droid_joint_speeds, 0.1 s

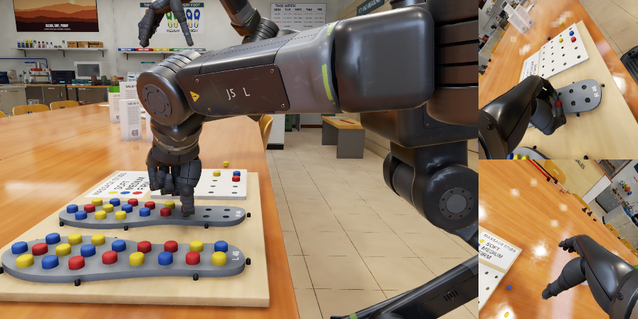R joints 112 27 -64 86 -113 102 -129, 582 -117 323, 0 0 -100, 100 0 0, 96, tips 15 -12 123, 21 106 124, 4 106 125, -13 107 122, -28 104 102. L joints 86 70 -84 106 109 -56 -45, 461 263 26, 0 0 -100, -32 95 0, 5, tips 18 -33 106, 18 -60 108, 7 -44 65, -10 -42 58, -22 -41 53. Torso joints 182. Camera 346 770 230, 6 -97 -22, -100 -6 1

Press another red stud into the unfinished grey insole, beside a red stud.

[0.00, 0.00, 0.00, 0.00, 0.00, 0.00, 0.00, 0.00, 0.000, 0.000, 0.000, 0.000, 0.000, 0.000, 0.000, 0.000, 0.000, 0.000, 0.000, 0.000, 0.000, 0.000, 0.000, -0.02, 0.01, 0.00, -0.01, 0.00, 0.01, -0.02, 1.00, 0.000, 0.000, 0.000, 0.000, 0.000, 0.000, 0.000, 0.000, 0.000, 0.000, 0.000, 0.000, 0.000, 0.000, 0.000, 0.000]
